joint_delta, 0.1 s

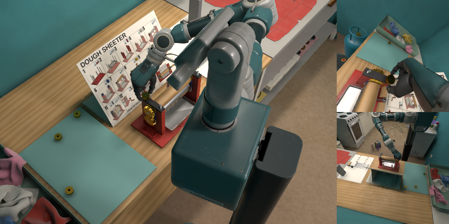R joints 76 89 -101 115 111 -41 -56, 388 -289 194, 0 0 -100, 44 90 0, 19, tips 13 24 125, 18 70 125, 6 45 70, -10 42 62, -22 41 56. Torso joints 843. Base. Camera -39 460 1220, 25 -55 -80, -91 -41 0

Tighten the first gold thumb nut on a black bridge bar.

R500499500499500500500491t484507500i514493500m500500500r500500500l500500500 B500500500
